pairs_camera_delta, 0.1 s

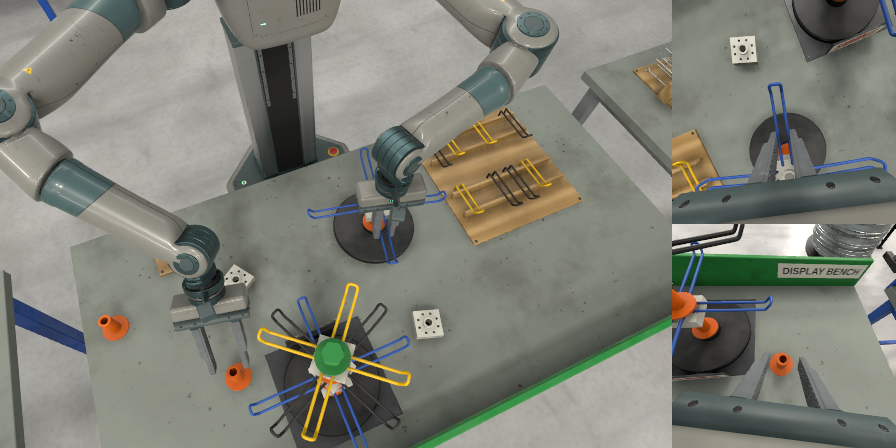R -207 269 834, 10 87 49, -98 17 -10, 52. L 105 15 952, 0 53 85, -99 14 -9, 21. Base. Camera 944, 1 -47 -88

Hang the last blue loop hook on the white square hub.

R: position x=+0 y=+0 z=+0 | L: position x=+0 y=+0 z=+0 rotation rx=+0.1 ry=+0.3 rz=+0.4 grip=+17 | base forward=+0 left=+0 turn_left=+0.0
